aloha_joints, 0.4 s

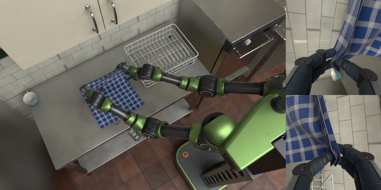R joints -44 60 38 -10 -63 25, 758 350 1087, 89 39 -23, 25 0 97, 0, tips 0 -4 145, 12 7 147, -12 3 147. L joints 37 43 77 12 -94 -23, 739 619 1088, 91 17 -37, -36 -6 -93, 0, tips 0 8 145, 12 -4 147, -12 -4 146. Torso joints 608. Camera 12 596 2360, 36 -19 -91, -51 -86 -3
[0.650, 0.749, 1.346, 0.217, -1.640, -0.408, 0.00, 0.000, 0.008, 0.145, 0.012, -0.004, 0.147, -0.012, -0.004, 0.146, -0.773, 1.053, 0.667, -0.171, -1.094, 0.442, 0.00, 0.000, -0.004, 0.145, 0.012, 0.007, 0.147, -0.012, 0.003, 0.147, 0.608]

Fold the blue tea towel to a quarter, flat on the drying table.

[0.689, 0.661, 1.478, 0.212, -1.734, -0.438, 0.00, 0.000, -0.013, 0.134, 0.012, 0.014, 0.138, -0.012, 0.012, 0.139, -0.852, 1.002, 0.738, -0.296, -1.212, 0.668, 0.00, 0.000, 0.018, 0.133, 0.012, -0.012, 0.139, -0.012, -0.014, 0.138, 0.608]
